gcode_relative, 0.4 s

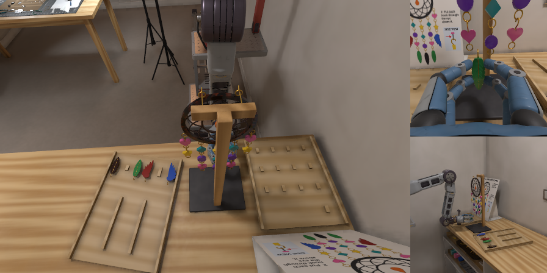R 827 -38 912, 100 -2 -6, -2 -100 -1, 18, tips 18 -17 146, 18 17 146, -18 16 146, -18 -17 146. Base. Camera 1146 -105 1551, -56 1 -83, 6 100 -2

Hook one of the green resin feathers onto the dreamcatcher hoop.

G91 G1 X13.4 Y11.4 Z0.6 A-0.7 B-2.3 C1.1 S3.0
